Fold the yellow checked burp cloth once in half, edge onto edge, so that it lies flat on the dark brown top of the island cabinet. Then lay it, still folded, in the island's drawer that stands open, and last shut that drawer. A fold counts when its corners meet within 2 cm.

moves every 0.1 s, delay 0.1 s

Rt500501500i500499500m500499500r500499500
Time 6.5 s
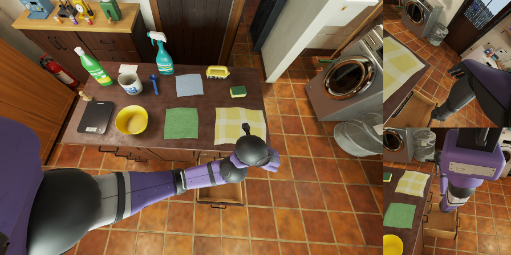C568 R570632272500600501600500494093t515490622i521603619m504605623r487605619l472601598e490640249

R501503504500498498500t500509500i500492502m500491500r500491500l500494503
R502509510501494494500t500512500i500490503m500488500r500488500l500492504
R502512514501492492500t500511500m500488500r500489500l500492504
R501512513501492493500t500511500i500491502m500488500r500490500l501494503
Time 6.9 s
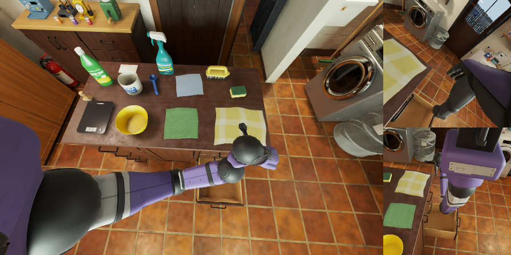C568 R571635275506600501600494500081t515500622i521595621m504596623r488595620l472595602e488641249

R502510512501493494500t500511500i500490501m500488500r500489500l501493503
R502510511501493494500t500510500i500489501m500488500r500489500l501491503
R502509511501493494500t500507500i500486500m500488500r500489500l500490503
R502509512501493494500t500505500i500487500m500488500r500489500l500489503
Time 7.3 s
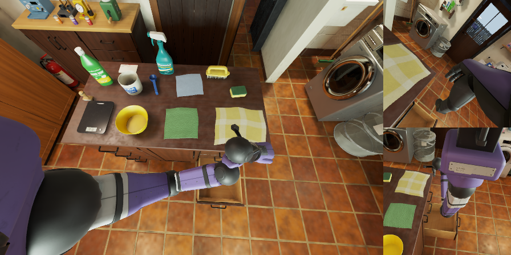C568 R572639280515599503598485510055t515512622i521583623m504581623r488583620l473586605e483643248

R502509512501493495500t500505500i500489500m500494500r500490500l500489502
R502509510501494496500t500506500i500495500m500495500l500495501
R501507506501496499500t500507500i500497500l500495500
R501504502500498500500t500504500i500499500m500499500l500497500
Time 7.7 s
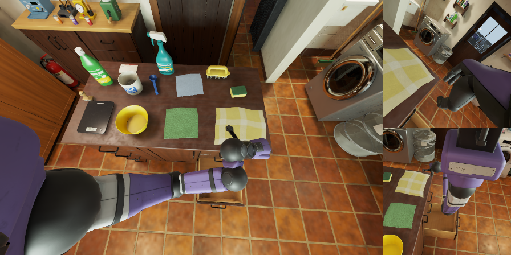C568 R572642284521598506596478519038t515518622i521571623m504572623r488571620l472575608e487642246

Rt500505498i500495499m500497499
Rt500502500i500499500m500499500
Rt500506499i500497500m500498500
Rt501515496i500494499m500496499
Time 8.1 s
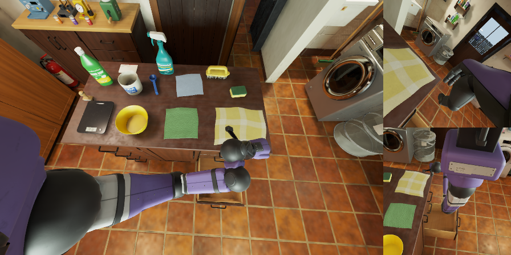C568 R572642285521598506596479520030t515523622i521568623m504569623r488571620l472572608e489641246

Rt500501500i500502500m500501500
hold
hold
R499505511502495502500
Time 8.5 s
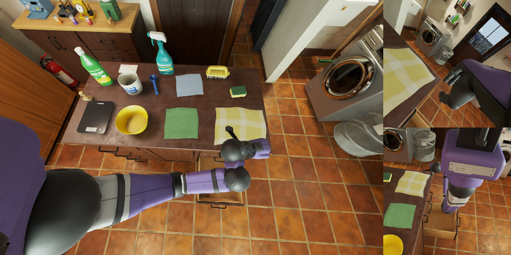C568 R572642285520598506596479520027t515527621i521569623m504570623r488571620l472572608e489641246

R497510522503489503500e495502501
R497513529504486503500e488504502
R497513531505484502500e489504502
R499513532505484500500
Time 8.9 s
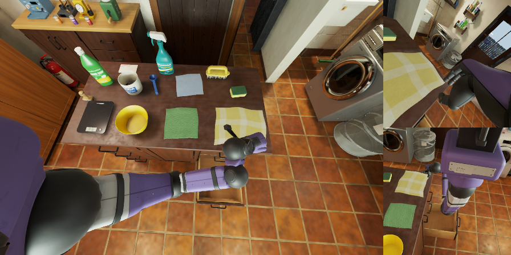C568 R571647294515598513592482534030t515525622i521570623m504570623r488571620l472572608e487642247

R501513532506484498500
R502514529506485497500
R506514525505487495500
R509516521503489493500
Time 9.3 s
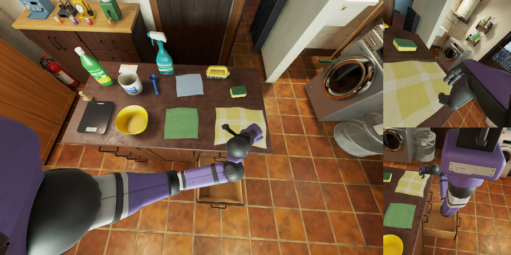C568 R572652307513596523582476552030t515525622i521570623m504570623r488571620l472572608e483643248

R509518515502492492500
R511518509501494492500
R510519505499496492500
R509520500497498493500
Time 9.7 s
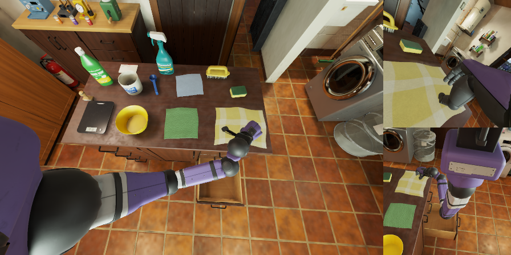C568 R576660313520594527573467560030t515525622i521570623m504570623r488571620l472572608e480644248

R506519498496499495500
R504512498
R502504500499500499500
hold
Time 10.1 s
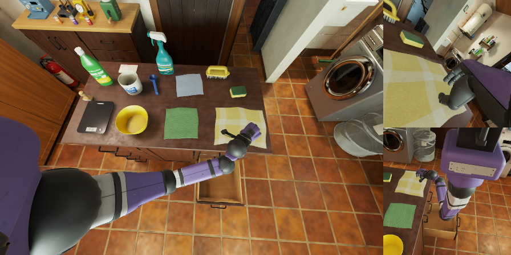C568 R579666313525594523570466563030t515525622i521570623m504570623r488571620l472572608e477645248

hold
hold
R500502499
R500504500
R500506500
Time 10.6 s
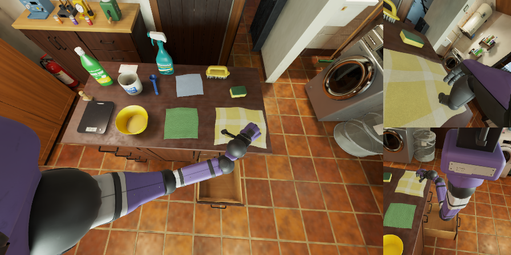C568 R579666312526594523570466563030t515525622i521570623m504570623r488571620l472572608e477645248

R501506500
R501506500
R501506500
R500506500
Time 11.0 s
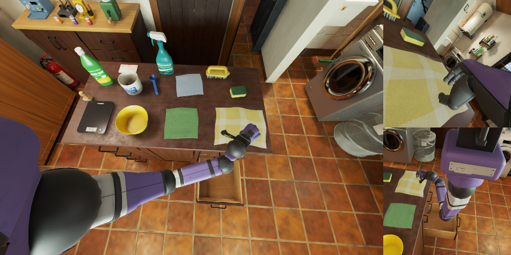C568 R579669313526594523570466563030t515525622i521570623m504570623r488571620l472572608e477645248

R500506500
R500506500
R501506500
R501506500
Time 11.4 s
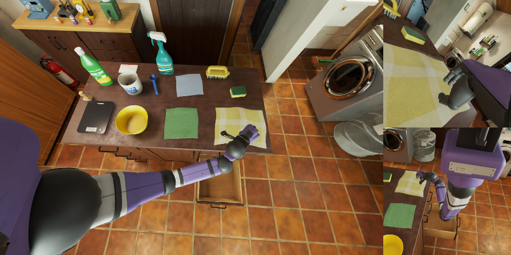C568 R579671313526594523570466563030t515525622i521570623m504570623r488571620l472572608e476645248

R501506500
R500505500
R500505500
R500506500
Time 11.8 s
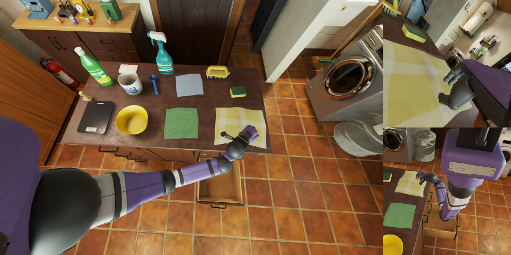C568 R580674312526594523570466563030t515525622i521570623m504570623r488571620l472572608e476645248

R500506500
R500500500
hold
Rt500498501
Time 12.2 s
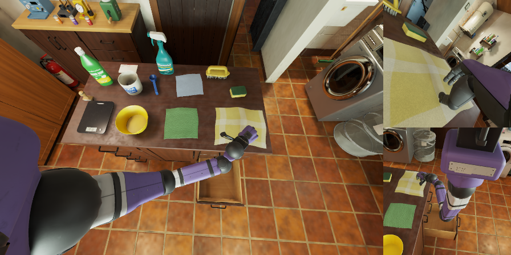C568 R580675312525594523570466563028t515527621i521570623m504570623r488571620l472572608e476645248

hold
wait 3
R499501495
R499502489t500498501
R499503482
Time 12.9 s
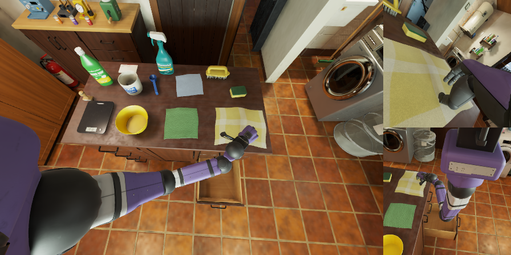C568 R580675311526594523570466563029t516526622i521570623m504570623r488571620l472572608e475645248

R499503478
R499505475t498495501
R499506475
R499506477t497492501
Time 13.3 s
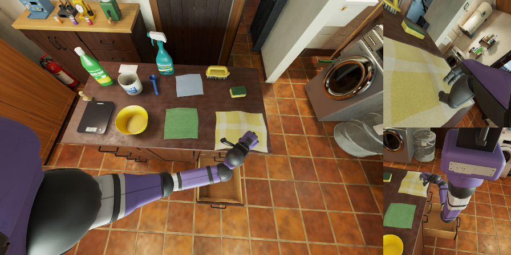C568 R580675304526594523570465562025t517530621i521570623m504570623r488571620l472572608e474646246

R499506480t496489502
R499505486t496487502
Rt495485503
Rt495484503
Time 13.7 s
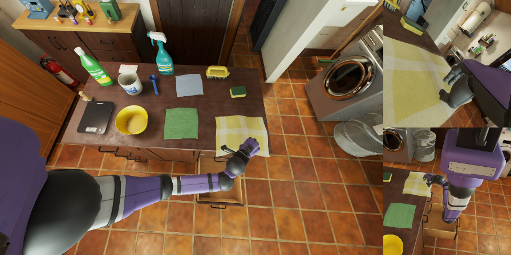C568 R580676296526594523570465562023t517532620i521570623m504570623r488571620l472572608e474646244

Rt495483503
Rt495482503
Rt495481503
Rt495480503
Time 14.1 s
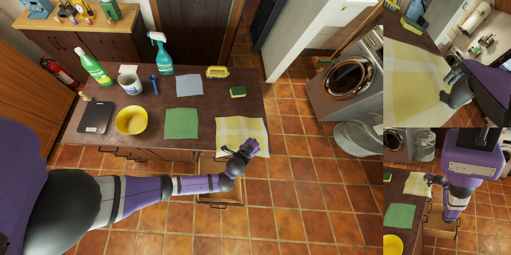C568 R580675296526594523570465562025t515530620i521570623m504570623r488571620l472572608e474646243

Rt496480503
Rt496480503
Rt496479503
R497506495t496479503
R497506492t496479503
R497503492t497479503
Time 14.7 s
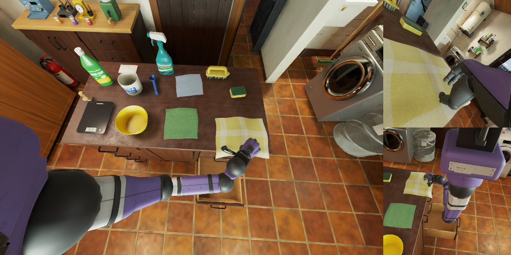C568 R580675295526594523570465562028t515527621i521570623m504570623r488571620l472572608e474646243

R497498495
R498490497t497480502
R498483498t498485501
R495482488504499496500t501499500
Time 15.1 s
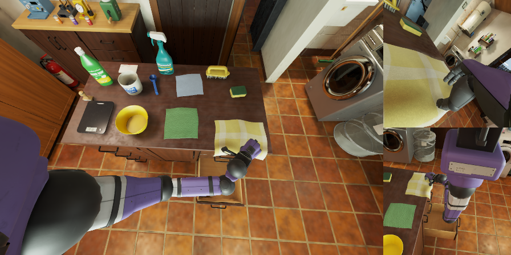C568 R579672294525594523570466563046t512509624i521570623m504570623r488571620l472572608e474646243

R488487473509497491500t503514498
R479497461512495488500t503517498
R478501458514495486500t502513498
R480508461516496485500
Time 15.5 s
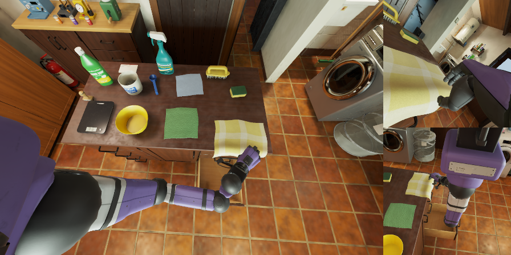C568 R574667282536586535562449560034t514521623i521570623m504570623r488571620l472572608e468647240

R483515465516497484500
R488523475516499484500
R493529485515501485500
R497527493513502488500
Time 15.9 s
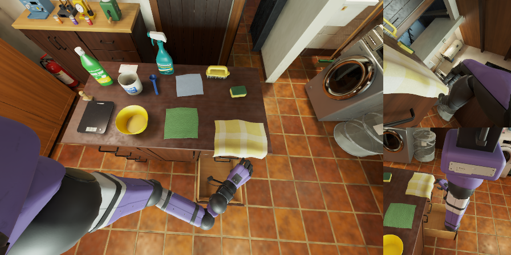C568 R568674270553566554545425548031t515524622i521570623m504570623r488571620l472572608e462648239

R499520495509501492500
R500512497505501496500
R500505499
R499501501500500500500
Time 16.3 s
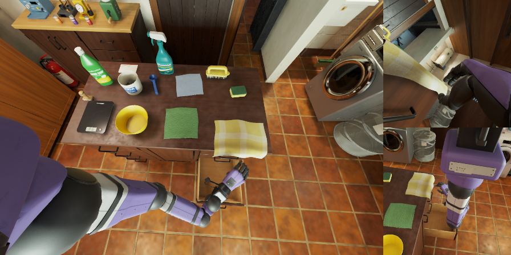C568 R568681269560553560538415537031t515524622i521570623m504570623r488571620l472572608e466647236

R500500500
hold
Rt500498500i500502500m500503500r500502500l501501500
Rt500490500i500511500m500511500r500511500l501508499
Rt500482500i500518500m500517500r500518500l501513498
Rt500481500i500517500m500518500r500518499l499517496
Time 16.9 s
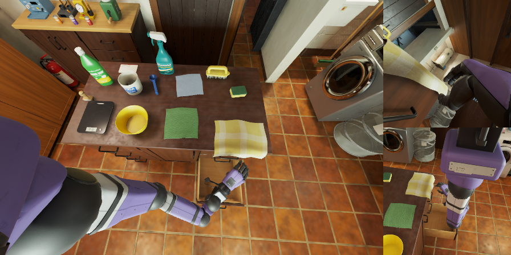C568 R568681269560553560538415538037t515522622i521573623m504574623r488574620l473574607e466647236

Ri500512499l499513496
hold
Rr500502500
hold
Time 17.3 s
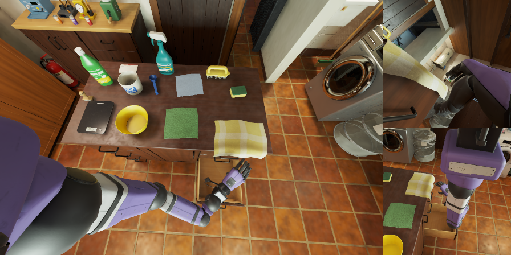C568 R568681269560553560538415538073t515503622i521591622m504591623r487592619l472591603e466647236

hold
R501501503
R503502507
R505502510
R506502510
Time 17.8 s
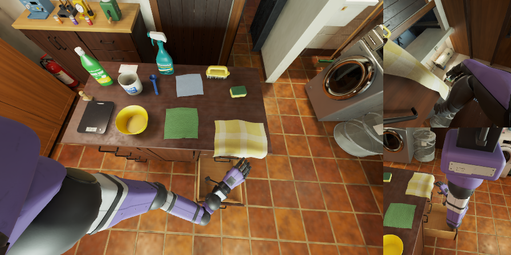C568 R569681271560553560538415538074t515503622i521592622m504592623r487593619l472592603e466647236

R506503511
R505503511
R505502511
R505502511
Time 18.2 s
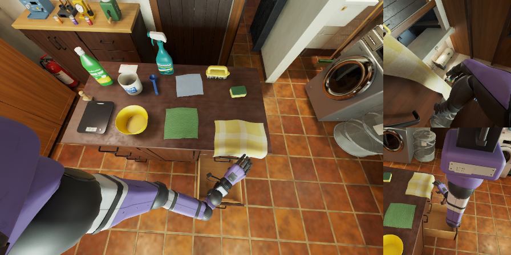C568 R571682275560553560538415538074t515503622i521592622m504592623r487593619l472592603e468647236

R506502513
R506502514
R506501514
R505500514
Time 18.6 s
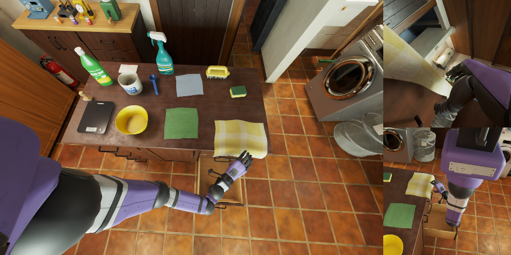C568 R573683281560553560538415538074t515503622i521592622m504592623r487593619l472592603e469647237

R505498513
R504496511
R503493508
R502491505
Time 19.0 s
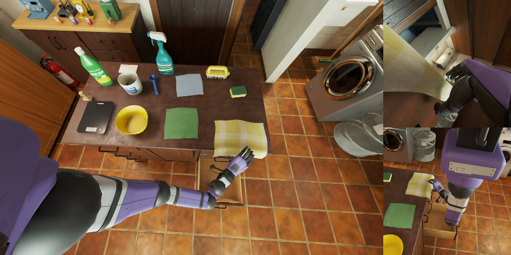C568 R575681286560553560538415538074t515503622i521592622m504592623r487593619l472592603e469647239

R501490502
R500489500
R499490499
R500491497
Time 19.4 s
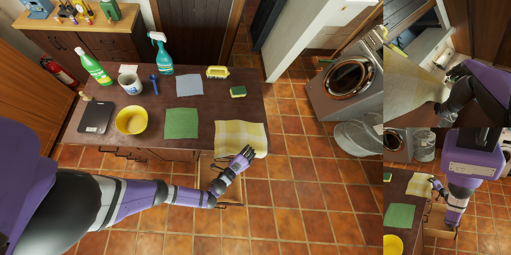C568 R576677286560553560538415538074t515503622i521592622m504592623r487593619l472592603e467647239

R501495497
hold
R500500500
hold
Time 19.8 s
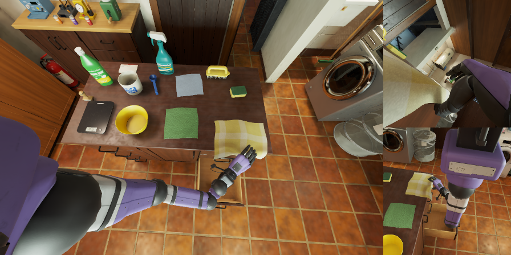C568 R576676286560553560538415538074t515503622i521592622m504592623r487593619l472592603e467647239

hold
hold
hold
hold
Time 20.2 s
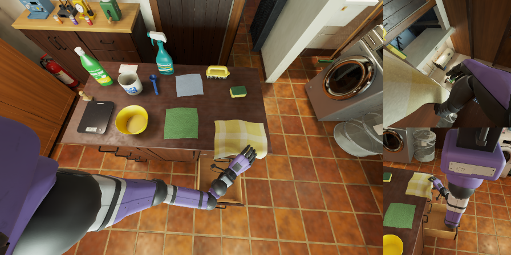C568 R576676286560553560538415538074t515503622i521592622m504592623r487593619l472592603e466647239

hold
hold
hold
hold
